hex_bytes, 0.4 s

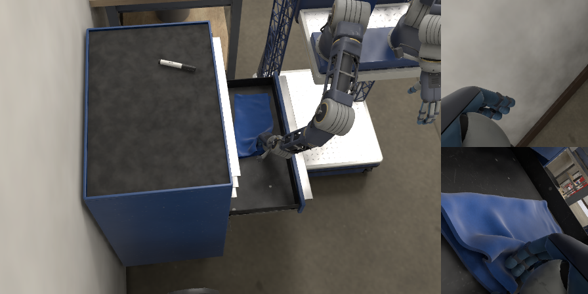R 234 1728 911, 0 100 0, -36 0 93, 32, tips 13 17 104, 17 62 106, 4 61 105, -10 62 102. L 579 1082 710, 0 100 0, -12 0 99, 81, tips 13 10 103, 18 -89 104, 3 -89 105, -11 -90 102. Camera 1745, 3 88 47, 100 -3 0

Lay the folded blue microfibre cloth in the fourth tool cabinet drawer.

7FA80581C8008008009FC7FE8297FD7FF7ED7F38007F17FE7FE7D7802800800800800800800000800800800800800800800800800800800800
